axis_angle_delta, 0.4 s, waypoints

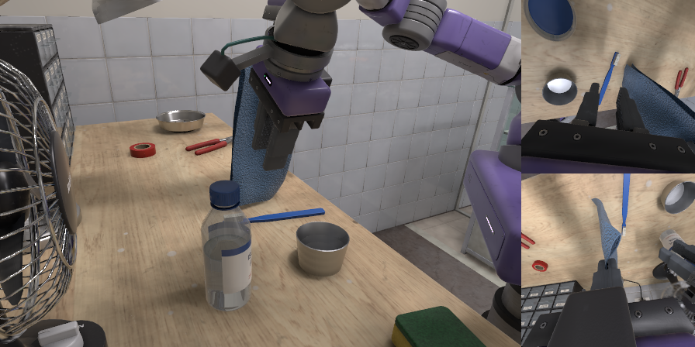R 524 169 1117, 26 16 -95, -66 75 -5, 3. L 480 305 1039, 30 -30 -91, 64 -64 42, 28. Camera 342 706 1192, 32 -86 -40, -94 -35 1

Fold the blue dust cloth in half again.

right position: 0.4 1.0 1.0; rotation: 0.29 0.14 -0.95 8.3; gripper: 0.0
left position: -0.2 0.2 0.1
